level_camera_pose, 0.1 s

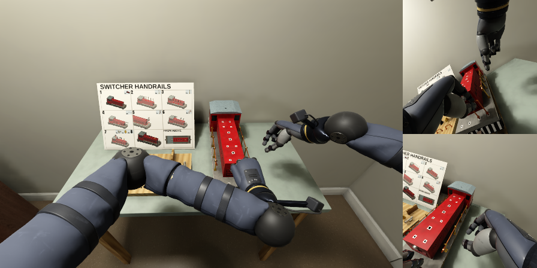R 220 401 405, -42 90 4, -2 -5 100, 4, tips 15 32 125, 16 60 125, 6 43 74, -10 40 66, -21 39 59. L 138 440 320, 2 85 52, 11 52 -85, 0, tips 15 -40 124, 16 -54 126, 6 -44 66, -10 -42 59, -21 -41 53. Base. Camera 1377, 0 65 76, 100 0 0
R555600351458590504498495600004t500500500i500500500m500500500r500500500l500500500 L535610330502585552511552415000t500500500i500500500m500500500r500500500l500500500 B500500500

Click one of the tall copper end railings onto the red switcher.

Rt500500499m500500499 L534610330502585552511552415000t501493498i502508497r500501501
